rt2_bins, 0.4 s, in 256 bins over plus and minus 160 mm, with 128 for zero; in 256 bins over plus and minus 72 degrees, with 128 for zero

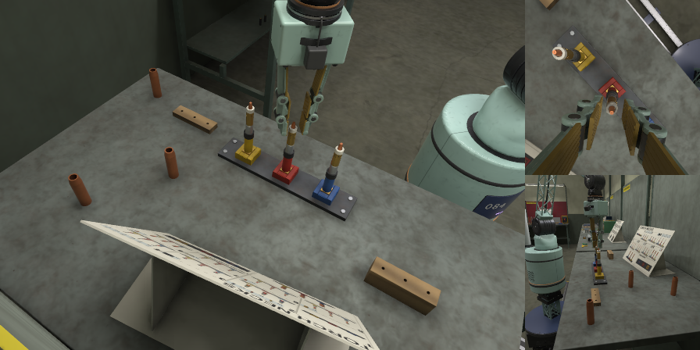R 0 -583 184, 0 0 -100, 10 100 0, 32. Base. Camera 545 -819 699, -62 20 -76, 23 97 6

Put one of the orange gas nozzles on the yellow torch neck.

0 102 106 161 127 128 128 201 128 128 128
